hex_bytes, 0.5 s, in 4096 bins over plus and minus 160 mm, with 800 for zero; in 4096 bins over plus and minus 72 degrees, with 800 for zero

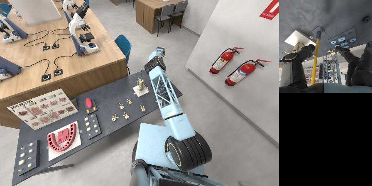R 207 848 798, -6 89 -45, 98 -2 -17, 67, tips 0 -47 176, 30 125 157, 0 44 178, -30 124 157. Camera 998, 0 84 54, 100 0 0

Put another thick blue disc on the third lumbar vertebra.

6F8C0AB938E07989A08E5800800800800800800800800800800800800
